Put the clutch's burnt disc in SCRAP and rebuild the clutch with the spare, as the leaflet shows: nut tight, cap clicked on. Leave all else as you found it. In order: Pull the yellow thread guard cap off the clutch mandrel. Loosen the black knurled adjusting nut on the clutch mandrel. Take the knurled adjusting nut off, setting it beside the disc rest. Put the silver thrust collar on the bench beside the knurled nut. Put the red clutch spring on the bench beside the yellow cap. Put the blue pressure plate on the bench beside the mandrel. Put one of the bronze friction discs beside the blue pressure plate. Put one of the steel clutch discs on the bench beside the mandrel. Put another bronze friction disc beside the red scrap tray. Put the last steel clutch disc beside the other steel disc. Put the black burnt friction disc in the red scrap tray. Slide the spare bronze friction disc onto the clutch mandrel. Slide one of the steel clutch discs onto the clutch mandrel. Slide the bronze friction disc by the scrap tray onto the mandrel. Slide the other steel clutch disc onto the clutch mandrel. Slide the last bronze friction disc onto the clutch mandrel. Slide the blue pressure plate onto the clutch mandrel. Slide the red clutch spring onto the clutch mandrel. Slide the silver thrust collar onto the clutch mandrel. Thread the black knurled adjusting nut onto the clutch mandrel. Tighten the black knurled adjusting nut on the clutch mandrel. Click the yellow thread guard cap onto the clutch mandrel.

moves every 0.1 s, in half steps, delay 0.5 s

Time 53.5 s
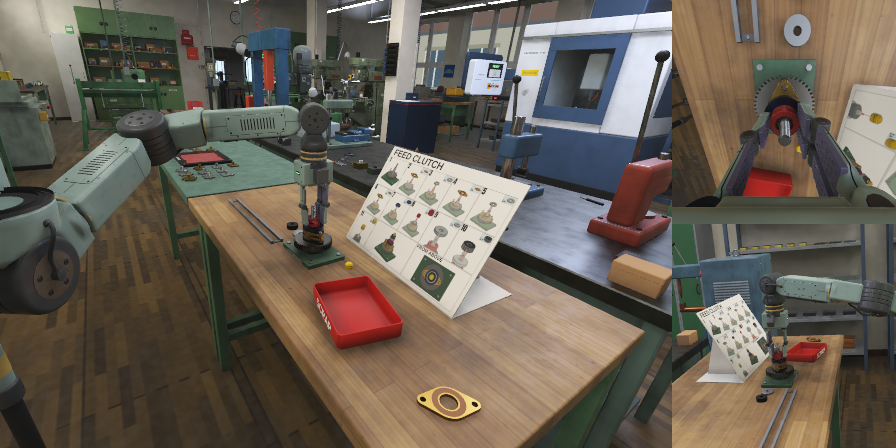C523 R489586457500600500584500554033e402536437

R500440500
R500426500
R503432497
R510448493
R528478477
R546504459
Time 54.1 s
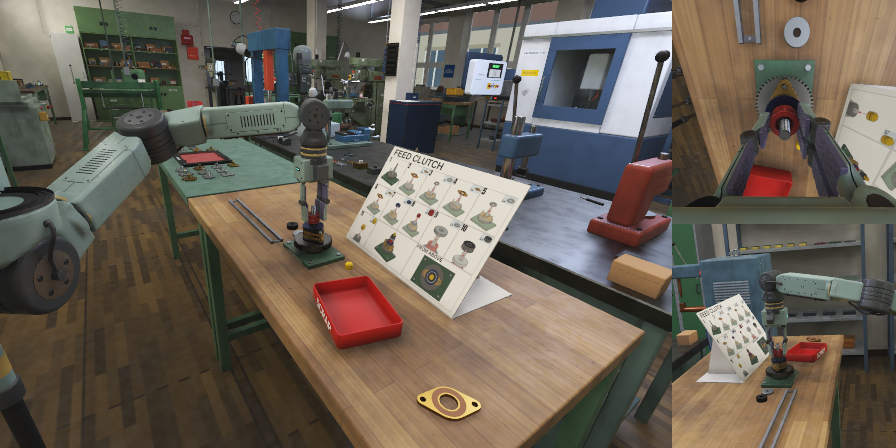C523 R489582457500600500584500554033e402534436

R560534444
R563550441
R563560441
R562562443
